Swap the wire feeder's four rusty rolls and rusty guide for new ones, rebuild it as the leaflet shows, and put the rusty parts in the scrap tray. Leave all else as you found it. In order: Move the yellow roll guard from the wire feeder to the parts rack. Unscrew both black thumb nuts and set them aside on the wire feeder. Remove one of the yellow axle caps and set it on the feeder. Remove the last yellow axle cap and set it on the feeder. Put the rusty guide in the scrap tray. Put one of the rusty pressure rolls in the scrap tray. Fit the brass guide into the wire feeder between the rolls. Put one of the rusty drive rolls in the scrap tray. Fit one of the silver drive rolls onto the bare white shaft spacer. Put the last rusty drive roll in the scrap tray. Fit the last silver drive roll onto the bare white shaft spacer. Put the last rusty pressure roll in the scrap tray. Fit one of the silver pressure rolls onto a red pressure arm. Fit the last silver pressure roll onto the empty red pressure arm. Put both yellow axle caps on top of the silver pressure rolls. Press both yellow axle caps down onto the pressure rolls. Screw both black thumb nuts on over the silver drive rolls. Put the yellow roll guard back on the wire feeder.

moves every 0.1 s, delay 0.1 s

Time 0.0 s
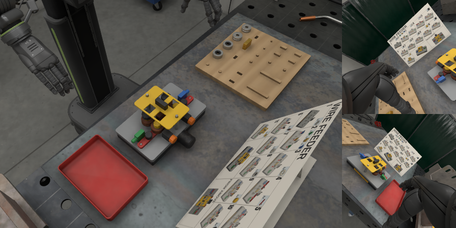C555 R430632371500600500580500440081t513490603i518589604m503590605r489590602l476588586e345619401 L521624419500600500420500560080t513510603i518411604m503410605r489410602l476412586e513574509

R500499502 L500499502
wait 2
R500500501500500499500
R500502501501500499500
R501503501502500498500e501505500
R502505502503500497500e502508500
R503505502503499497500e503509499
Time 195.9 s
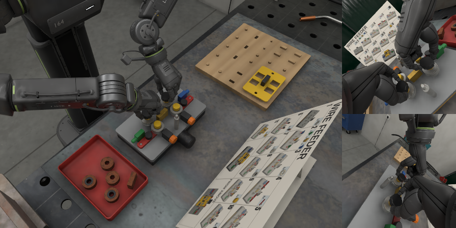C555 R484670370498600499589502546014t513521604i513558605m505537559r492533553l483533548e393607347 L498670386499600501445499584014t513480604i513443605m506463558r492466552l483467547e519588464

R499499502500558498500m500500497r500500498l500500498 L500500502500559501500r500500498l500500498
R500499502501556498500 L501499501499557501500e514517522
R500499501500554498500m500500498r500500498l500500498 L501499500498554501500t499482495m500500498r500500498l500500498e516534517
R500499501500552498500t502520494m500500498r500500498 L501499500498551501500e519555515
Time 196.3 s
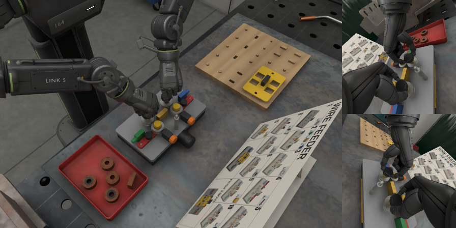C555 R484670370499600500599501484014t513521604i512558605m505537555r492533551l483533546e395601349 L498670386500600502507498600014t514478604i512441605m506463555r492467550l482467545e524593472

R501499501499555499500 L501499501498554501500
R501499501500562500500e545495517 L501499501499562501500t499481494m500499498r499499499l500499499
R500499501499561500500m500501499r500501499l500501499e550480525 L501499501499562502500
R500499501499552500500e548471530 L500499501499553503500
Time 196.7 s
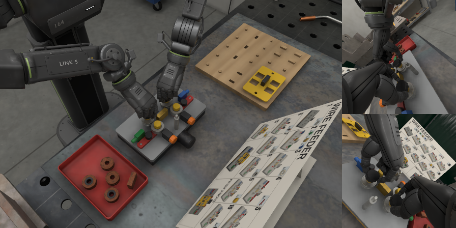C555 R484670370500600501570501429014t512521604i512558605m505537554r492533549l482533544e407599353 L498670386502600502564498577014t514479604i513442605m506462553r492466548l482466544e528611471

Rt502510498i502490498e533470526 Lt499491498i502510498m500500501
R500499501499506501500t501500500i500500501m500499501r500499501l500499501e513477515 L500499501499507501500t500501500i500501500m500501501r501501500l500501500
R500499500500479501500t501499500i500501500 L500499501500480500500i500499500
R499499501500455501500t501499500i500502500e471494488 L500500501500455499500t500502500i500499500
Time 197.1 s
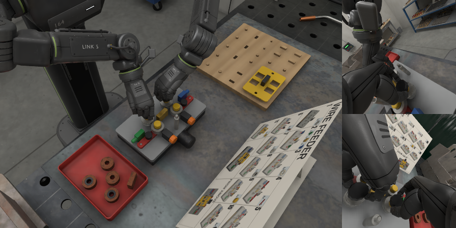C555 R484670370500600500545500411016t511519605i512559606m505537554r492533549l482533544e413591358 L499670386500600501585500553016t514480604i513440605m506463553r492466548l482466544e527614469

R499499500500442500500t501499500i500502499 L500500500500441500500t500502500i500499500
R498499501500439500500t500499500i500503500 L499499501499438500500t500503500i500499500
R498499500500441499500t500496500i500503500m500500503r500500501l500500501 L498498501499441501500t500505500i500497499m500500503r499500503l500500501
R498499500501445499500m500500505r500500503l500500502 L497497502498446501500t499504500m500500505l501500504
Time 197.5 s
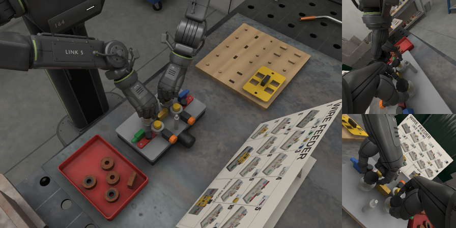C555 R485670370499600500588501452020t512517605i512562605m505537554r492533549l482532545e402591353 L499670386501600502539498592019t514482604i513437606m506463553r492467548l482467544e527602474

R499499500501448499500t500498500m500500505l500500502 L497498501498449501500i500498500m500501506r499499504
R500498500501450499500i500501500m500500505e488512492 L498498501498451500500t499501500i500500501m499500505r500499503l500500502
R502498500500450498500r499501503l500501503e486541484 L499498500498449500500m499500504r500500502l500500501
R502498500501447498500e486567480 L500498499499447499500i500501500r500500502l500500501
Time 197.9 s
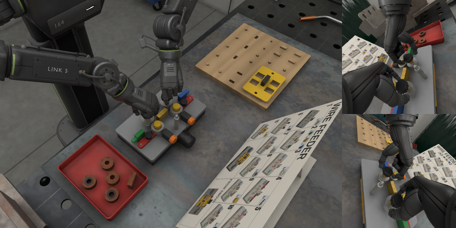C555 R484670370498600499600502509023t512514605i512564605m505536561r492533552l482532547e397593351 L499670386499600501483499599023t513485604i513435606m505464560r492466553l482467547e525597471

R500499499501443499500t500504500i500496500m500500501r500501503l500500503 L499499499499443499500t500496500i500504500r500500503l500500503
R498499499502437499500t500506500i500495500 L498500499500437499500t500495500i500506500e475489453
R498499501502435499500i500495500r500500501 L498499500500435499500e461473445
R499498503503443499500t500505500i500495500 L500498501500443499500t500499500i500506500e458469449
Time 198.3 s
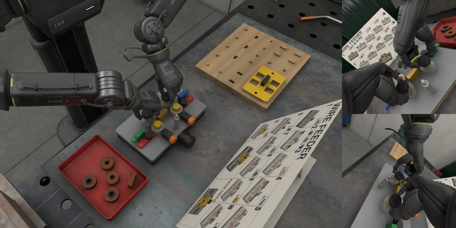C555 R484670369499600498575502566018t513518605i512561605m506536562r492534555l482533550e398613348 L498670386499600500427499569018t513482604i513439606m505463562r492466556l482467550e519595459

R499498503502459499500t500504500i501499500 L500497502500459499500t500501500i500507500e465474463
R499498502501484499500t500502499i501497499 L500498502501484499500i500507500
R500499502500509500500t500510497i502489497m500500499r500500499l501500499 L500499502501509499500t500494499i500506498
R500500502499536500500t501517495i503481495m500500497r500500497l501500498 L500499502501536500500t501486497i501513495m500500498r500500498l501500498e512495521
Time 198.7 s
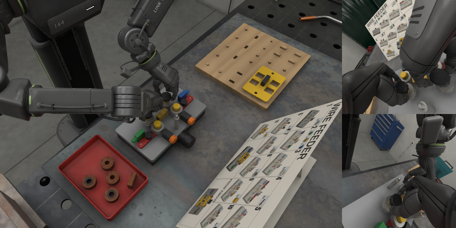C555 R484670370500600500542500591016t513520605i513560605m506536562r492534556l482533550e403616349 L499670385500600499406500534018t512484604i513443606m505463562r492466556l482467550e511588451

R500499502499555500500t501521494i503478494 L499499502500554500500t502479494i503520492m500500497
R499499501499563500500i502480494m500500497l501500498e472465495 L499499503500563500500t501478494i503520492r500500497
R499499501500564499500m500500497r500500498l501500498 L499499503499563500500m500500497l500500498e528512544
R499499502501560499500t503521494r500500498e494455505 L500499503500561500500i504521493r500500498e527519542
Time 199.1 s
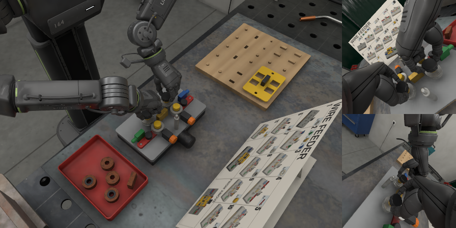C555 R484670370499600498584502554014t512521604i513558605m506536558r492534553l483533548e395607348 L498670385499600500438499579014t514481604i512444605m505463559r492466553l482467548e518587462

R499499502501557499500m500500497r500500498l500500498e499476504 L500499503500558501500t499481495m500500497r500500498l500500498
R499499502501555499500 L500500502500557501500r500500498l501500498e512509522
R500499501500554498500m500500498r500500498l500500498 L500499501499554501500e512518517
R500498501499553498500 L500499500498552501500t500484495m500500498r500500498l500500498e517542515
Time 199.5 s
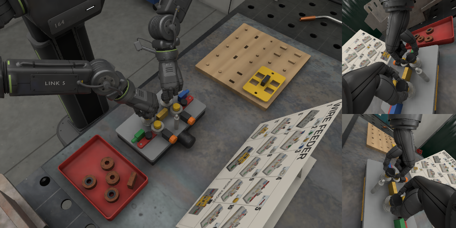C555 R484670370498600500600502493013t512522604i512559605m506536555r492533551l482533546e395600349 L498670386500600502499498600013t513479604i514442606m505463556r492466551l482467546e523591471

R501499501499552499500m500501498r500500498l500501498 L501499500498551501500e519564513
R501499501499558499500 L501499501499557501500
R501499502500563500500e547489520 L501499502499563501500t501481495i502523492m500499498r500499498l500499499
R500499501499558500500t504521493r500501499l500501499e550478527 L501499502499559502500i501522492
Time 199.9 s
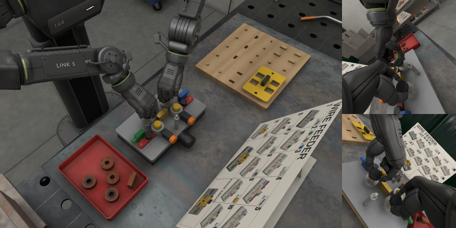C555 R484670370499600501578501437014t512521605i512558605m506537553r492533549l482534544e404600351 L498670385501600502555498584014t513480604i515443606m505463554r492466549l482467544e528610473

R500499501499546500500e543471529 L500499502499547503500
R500499501498529500500 L500499502499529502500
hold
Rr499501499l500501500 L501499501500506500500
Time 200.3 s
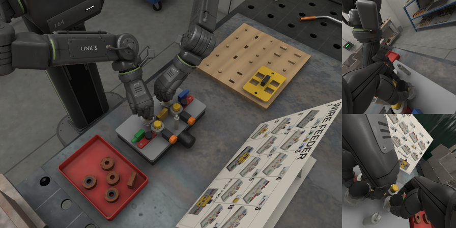C555 R484670370501600500539500408014t512521604i512558605m506537553r492534548l482534543e415593358 L498670386500600500588500547014t514479604i512442606m505462553r492466548l482466543e526616467

L501499501
Lt498483495r500499499l500499499
hold
L500500501
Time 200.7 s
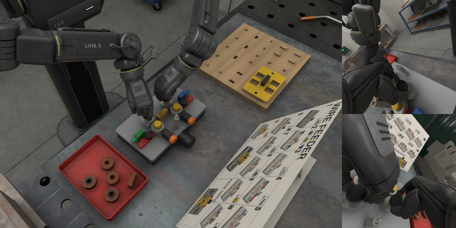C555 R484670370500600500537500407014t512521604i512558605m506537553r491535547l482535543e416593359 L498670386500600501590500545014t514479604i512442606m505462553r492465547l482465543e526617466

hold
hold
hold
R500499500500491500500t503514496i502487497r500501500e496494500 L501499501500491501500t498488497i503515496
R501499500500480500500t501503499i501497499r500501500 L501499501500480500500t500497499i501504499
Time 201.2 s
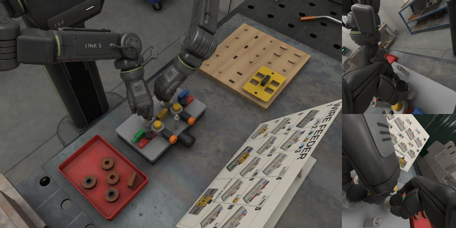C555 R484670370500600500538500408015t512521604i512558605m506537553r491535547l482535543e415592359 L498670386500600501589500546015t514480604i512442606m505462553r492465547l482465543e526616467

R500499500500461500500t500499500i500501500r500499500 L502499501500460500500t500501500i500499500
R500499501500445500500i500502500r500499500e462498482 L501499501500445499500i499499500e506469525
R499499501500438500500t500499500i500502500 L501499501499437500500t500502500i499499500
R498498500500438500500t499499500i500503500 L499498501499438501500t500503500i500500499
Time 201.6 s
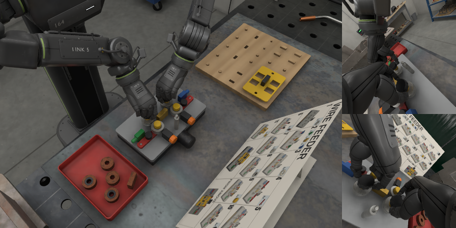C555 R485670370499600500579500438019t513517605i512560605m506537553r491535547l482535543e406591355 L499670386501600502554498584018t514481604i512438606m505462553r492465547l482465543e528608474

R497499500501441500500t499496500i500504500m500499502r500500501l500500501e470502489 L497498502498442501500t500506500i500496499m500501502r500500501l500500501
R498499500501445499500m500500505r500501504l501497503 L497498501498447501500t500504500i501496499m500501506r500501505l501503503e494478495
R500499500501449499500t500498500m500499506r500499505l500499503e486506494 L497498501498450501500t499502500m500501507r500500504l500501504
R501498500501451498500m500500505r500499503l500499504e485529487 L499497500498450500500i501500500m500501506r500501503l501502503
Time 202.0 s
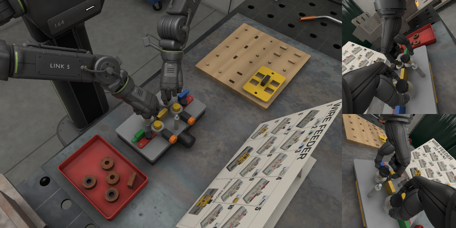C555 R484670370498600500600502497024t512514605i512564605m506537557r491535551l482533546e398591352 L499670386500600501495499600023t513485604i513435605m505464558r492465551l482467545e526599473

R502498500501449498500m500500504r500500502e487557482 L500498500499448500500m500500504r500500502l500500504
R500499500501446499500t500502500i500499500m500500503r500500504l501499504e493568484 L499498499499445499500t500499500m500500503r500501504l500501504
R498499500501439499500t500506500i500495500 L499499499500439499500t500495500i500504500l500500503e480495456
R498499501502434499500 L498499500500434499500e466478445
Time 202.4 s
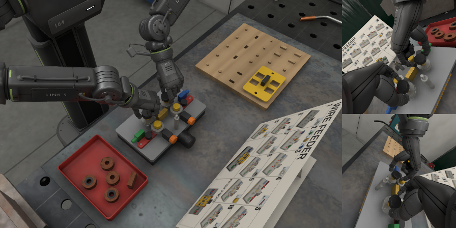C555 R485670370498600498585502553021t512516605i512563605m506536562r491534555l482533550e395608347 L499670386499600500440499580021t513484604i513436605m505464562r492466554l482467550e523599465

R498498502502438499500t500505500i500495500 L499499501500439499500i500504500e459467446
R499498503502450499500t500505500i501500500 L499498501500451498500t500501500i500504500e458465455
R499498502501474499500t500502500i501498500 L500497501500474498500
R500499502500499500500t500509498i501490498m500500499r500500499l500500499 L500498502501498499500i500504500e488485493
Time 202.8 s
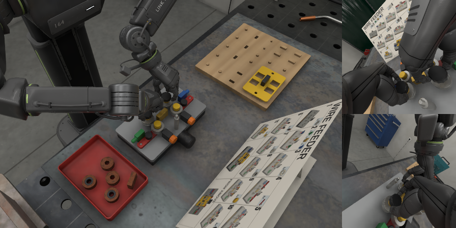C555 R484670370500600500541500591016t513520605i513561605m506536562r491534556l482533550e404616349 L498670385500600499406500534018t512483604i513441605m505464562r492466555l482467550e511589451

R500500502500527500500t501517495i502482495m500500497r500500497l500500498 L500499502501526500500i499504500e508494515
R500500502499549501500t501521493i503478493l501500498 L500499502500549500500i499502500
R500499501499561500500i503480494m500500497l501500498 L500499502500561500500t501493499i501505499m500499499
R500499501500564499500t502521493i503479494m500500497r500500498l501500498e478461498 L499499502500564500500t501485497i502513496m500500498r500500498l500500498
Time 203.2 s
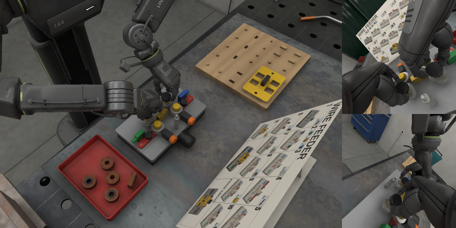C555 R484670370498600499574502567014t512521604i513559605m506536559r492534553l483533548e397612348 L499670385500600500427500568018t513483604i512442605m505464562r492466555l482467550e516587458

R500499501500562498500r500500498 L500500502500562500500t501478494i503520493m500500497e526514542
R499499502501559499500i502480494m500500497r500500498l500500498e496467504 L500500502500560501500t500481495m500500497r500500497l501500498e523520537
R499499502501557499500e503488503 L500500502500558501500t500481495i504521493m500500497l501499498
R500499502501556499500m500500498r500500498l500500498 L501500502499556501500i504521493m500500497r500500498e513517520
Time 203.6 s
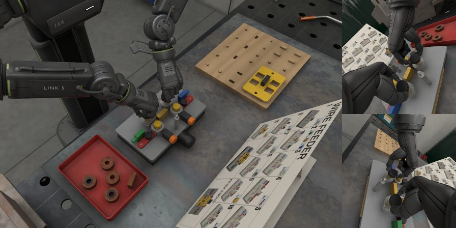C555 R484670370498600500600502506014t511521604i513559605m506537555r492534551l482533546e394601348 L498670386500600502486498599014t514479604i513442605m505464558r492466552l483467548e523591470

R500499501500555498500 L500499500498554501500t499482495r500500498l500500498e515534516
R500499501499554498500t504521493m500501498r500501498l500501498 L500499500498553501500m500500497r500500498l500500498e518558513
R501499501499558499500 L501500501499557501500
R501499501499564500500e548483521 L501500502499564501500m500500498r499500498l500500498
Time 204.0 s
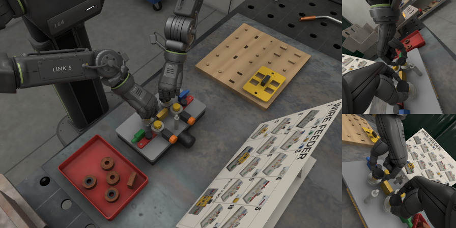C555 R484670370500600500585501447014t512521604i513558605m506537553r492534549l482534544e400602350 L499670385501600502544498590014t513480604i514442605m505464555r492466550l482466545e528604474

R501499501499560500500r500501499l500501499e553470530 L500500502499561502500
R500499501499549500500t504520494i502482495e547464533 L500499502499550503500t499484495i501519494m500499499l500500499
R500499501499526500500t502509498i501492498e529468526 L500499502499526503500t500493498i500509498
R500499500499502501500t501500500i500501500r500499501l500499501 L500499501500502501500t500501500i501500500m500500501r501500501l500500501
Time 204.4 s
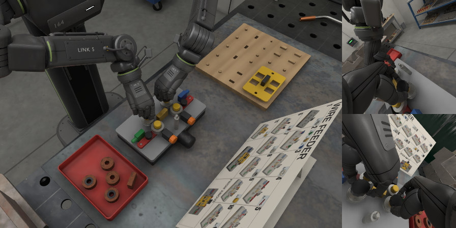C555 R484670370501600501543500410015t511521604i513558605m506537553r492535548l482535543e414592358 L499670386500600501586500551014t514479604i513441605m505463554r491466549l482466544e527616468

R500499500499474501500t500499500i500501500e487488498 L500500501500474500500t500502500i501500500
R500499500500451501500t500499500i500502500 L500500501501451499500t500502500i501499500
R499499501500440500500t500499500i500502500 L499500501500439500500t500503500i500499500
R498499500500437500500t500498500i500504500e458512478 L499499501499438501500t500504500i500499500
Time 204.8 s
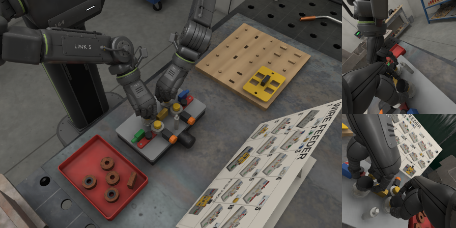C555 R485670370499600500575501434019t511517605i513561605m506537553r492534549l482533544e407590356 L499670386501600502559498581018t514481604i514437606m505463555r492466550l482466545e528610473

R498499500500440500500t501496499m500499504r500500503l500500501e464514482 L497498501498441501500i500499499e496461504
R498499500501444500500t501497500m500499506 L497498502498445501500
R499499500501447499500m500499507r500499503l501499504 L497498501498448501500t500502500i500499500
R501498500501449498500m500500505r500499503e486524489 L499498500498448500500i499500500m500500503r499500502l501501502
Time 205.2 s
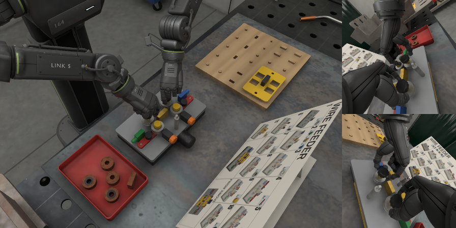C555 R484670370497600500600503493023t512514604i513564605m506536559r492534552l482533546e397592352 L499670386499600501499499600022t514485604i514436605m505463555r492466550l482466545e527600474

R502498499500447498500m500500503l500500503e486552484 L500498499499446500500t499501500i499500500m500500505r500501502l500501503
R501498499501444498500t500501500m500500502r500501503l500500503 L500499499499443499500t499500500i499500500m500500507r499500504
R499499499502438499500t500506500i500495500l500500502 L499499499500439499500t499495500i499504500r500499504l500500503e481492458
R498499500503433499500 L498499500500433499500e467476446
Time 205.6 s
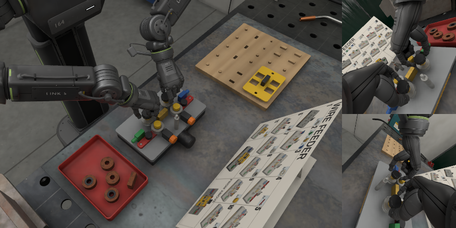C555 R485670370498600498586503551021t512515605i513563605m506536562r492534555l482533550e395608347 L499670386498600500441499581021t513484604i513437605m505464562r492467553l482467548e524600466

R499498502503437499500t500505500i500495500 L499498501500437499500i500504500e459465445
R499498503502449499500t500505500i500499500 L499498502500449498500t501501500i500505500l500500501e458466453
R499499503501472499500t500505500i500500499 L500498501500472498500e470474471
R499499502500496499500t500504499i500495499 L499498501501496499500i500505500
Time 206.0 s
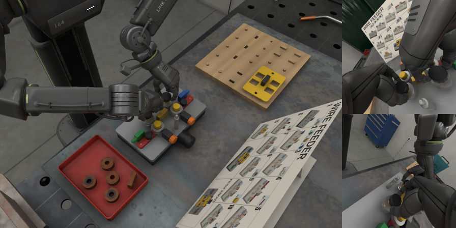C555 R484670370500600500542500591016t513520605i512562605m506536562r492534555l482533550e404616349 L499670385499600499406500534018t512484604i513442605m505464562r492466555l482467550e512590451

R500499502500524500500t501511497i502486497m500500498r500500498l500501498 L500499502501523500500t500496500i500504499
R500500502499547500500t501519494i503479495m500500497l501500498 L500499502501546500500t501487498i501511497m500500498r500500499l500499498
R500499501499561500500t502521493i503479494r500500497l501500498 L500499503500560500500t501484497i502514496m500500497r500500497l501500498
R500499501500564499500i502479494m500500497l501500498 L499499502500564500500t501484496i503516495l501500498
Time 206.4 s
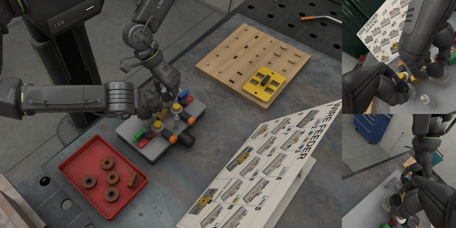C555 R484670370499600498573502568014t512521604i513559605m506536559r492534553l483533548e397613348 L499670385499600500425499566015t514482604i512444605m505463561r492466554l482467549e516588458

R500499501501562499500m500500497r500500498e487458502 L499499502499562500500t500482495i503518494m500500497l501500498e524510541
R499499502501557499500r500500498l500500498e495467504 L500500502500559500500t499482495i503520493r500500498e518509533
R499499502501554499500t501521493m500500497r500500498l500500498e500487502 L500500502500556501500m500500497r500500498l500500498
R500499502500553499500 L500500502499554501500r500500498l500500498e508505517
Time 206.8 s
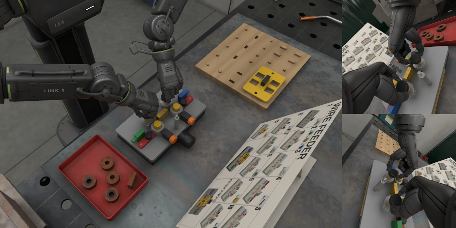C555 R484670370498600500600502509014t512521604i512559605m506536556r492534551l483533546e393602348 L498670386500600502483498599014t514480604i513442605m505463558r492466551l483467546e522590469

R500499501500552498500m500500498r499500498l500500498 L500499501498550501500m500500497r499500498e513523515
R501499501499550498500 L501499500498548501500e519548515
R501499501499550499500m500501498r500500498l500501498 L501499501499549501500i503521492m500500498r500500498l500499498e520569513
R501499501500556500500e539493514 L501499501500557501500
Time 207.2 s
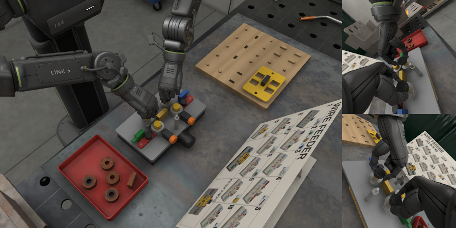C555 R484670370500600500589500454014t512521604i512558605m506536554r492534549l482533544e398604349 L498670385501600501537499593014t514480604i513443605m505463555r492466549l482467545e527600473

R501499501500561500500e550477524 L501499502499562501500m500499498r500499498
R500499501499555500500r500501499l500501499e550468529 L501499502499556502500
R500499501498541500500t502515496i502486496l500501500e541466529 L500499502499541503500t498488497i502514496
R500499501499516500500t501505499i501496499r499500500l500500501e521472520 L500499501499516502500t499497499i501505499m500501501r500500501
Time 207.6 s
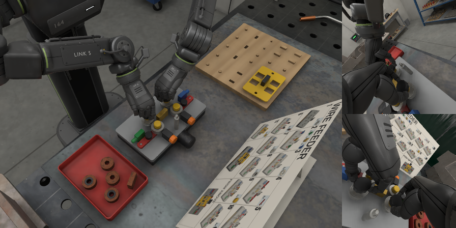C555 R484670370500600500547500412014t511521604i512558605m506537553r492535548l482535543e412596356 L498670386500600501584499555014t515479604i512442605m505462553r492465547l482466543e527615469

R500499500499491501500t501500500i500501500r500499501l500499500 L500499501500491501500t500501500i501500500r500501501
R500499500500464501500t501499500i500502500l500499500e477491492 L500499501500464500500t500502500i501500500
R499499500500446501500t501499500i500502500 L500499501500445499500t500503500i500499500
R498499500500438500500t500499500i500502500 L500499501500438500500t500503500i499499500
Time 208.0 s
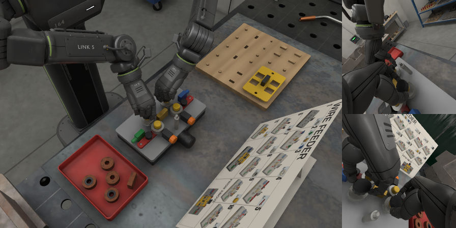C555 R485670370499600500567500426019t512517605i512560605m506537553r492534548l482534543e409591356 L499670386501600501567498574018t515481604i513438605m505464554r492466548l482466543e528612472

R498499500500438500500t500496500i500504500m500500502r500500501l501500501 L499498501499439501500t500504500i499499499e497459509
R498499501501441500500m500500505r500500502l501499503 L497498502499443502500
R499499501501446499500t501497500m500500506r500501504 L497498501498447501500i500499500
R500498500501450499500t501499500m499500505r500500503l500499505e488507494 L498499501498450500500t499501500m500500503r500500502l500500501
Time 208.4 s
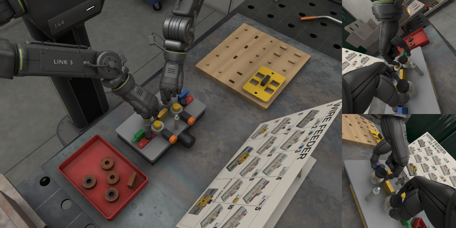C555 R484670370498600500599502484024t512514605i512564605m506537557r492534551l482533546e399591352 L499670386499600502508498600022t515485604i512437605m505464554r492466548l482466543e527600474

R501498500501451498500t501500500m499500504r500499503e486533486 L499499500498450500500m500500505l500501503
R502498500501448498500m500500503r500499502e485560481 L499498499499447499500t498500500i500499500m500500505r500499504
R500499499501445499500t500502500i500498500m500500503r500500503l500500502 L499499499499444499500t498499500i500501500m500500506r500500506l500501506
R498499499502438499500t500505500i500495500 L498499499500439499500t499495500i501505500e478488455
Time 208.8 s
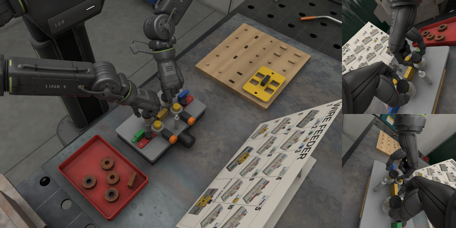C555 R485670370498600498592502540024t512514605i512564605m505537562r492533554l482532549e395604348 L499670386499600500452499588022t513485604i512437605m505464560r492466553l482467547e525600468

R498499500502434499500t500505500 L499499501500434499500i500505500e463471445
R499498503503439499500t500505500i500495500 L499499502500440499500i500504500e456462446
R499498503502452499500t500505500i500499500 L500498502500452498500t500502500i500504500e457465455
R499499502501470499500t500504500 L500498501501469499500t501495499i501506499r500500499l500500499
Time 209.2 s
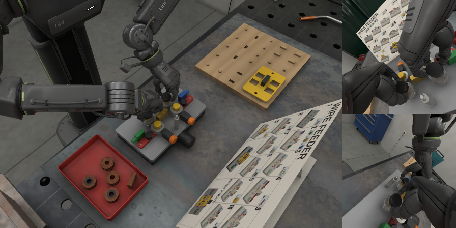C555 R484670370500600500547501588017t513519605i512561605m505537562r492533555l482532550e403616349 L499670386499600499408500540017t512483604i513441605m505464562r492466556l482467550e513590453

R500499502t500502499i501496499 L500498501501484499500t502486497i502512497m500500498r500500498l501500498e482488484
R500499502500494500500t500510497i502486497m500500498r500501498l500501498 Lt502479495i503519494m500500497r500500497
Rt501517495i503479495m500500497r500500497l501500498 Ll501500498
Rt501521494i503478494l501500498 Lt503479494i502519493m500500497r500500498l501500498
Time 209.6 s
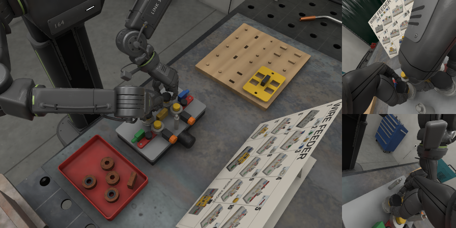C555 R484670370500600500535500594015t513520604i512559605m505537561r492534554l482533549e406617350 L499670386500600499404500527015t512481604i514444605m505464560r492466553l483467548e509587449

Rm500500497r500500498l501500498 Lm500500497r500500498
Rr500500498 Lr500500498l500500498
Rt501519494i503481494m500500497r500500498l500500498 Lm500500497r500500498l500500498
R500499501500507500500t501513497i502487497r499500498l500500498 L500499502500507500500
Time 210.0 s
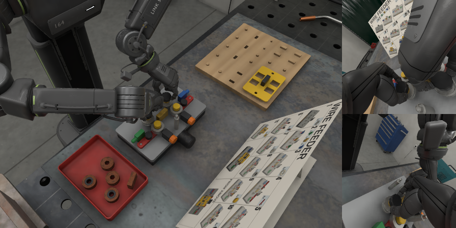C555 R484670370500600500535500594014t513521604i512559605m505537558r492534551l483533547e406617350 L499670385500600500404500527014t512481604i513444605m505464557r492466551l483467546e509587449

R500500501500517500500t501509498i502490498m500500497r499500498 L500499502500516500500m500500497r500500498l500500498
R499500501499535500500t500509498r500500498l500500498 L500499502500535500500
R499500501499552500500m500500498r500501498e467482490 L500499501500552500500e522497534
R499500501499562500500t501512497i501488497m500500498l500501498 L499499501500562500500i503518494m500499499r500499499l500499499e529504543
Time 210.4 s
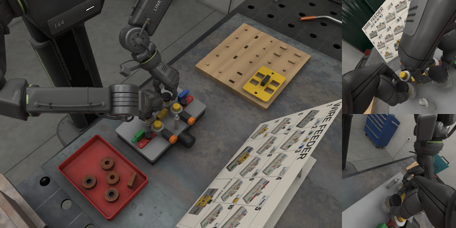C555 R484670370499600499562501578015t512520604i513559606m505537555r492534549l482533545e399615348 L499670385500600500416500555014t514481604i513444605m505464554r492467549l482467544e513587454

R500500501500564499500t502514496i501486496m500501498 L499499502499564500500e530511545
R499500501500561499500t503516496i502484496r500501499 L500499502499562501500e530519545
R499500502501558499500t503518495i502482495l500501499e497470504 L500499502499559501500t500480494i503520493r499499499l500499499
R499499502501556499500t502521494i502481494r500501499e501491502 L500500502500557501500e512506524
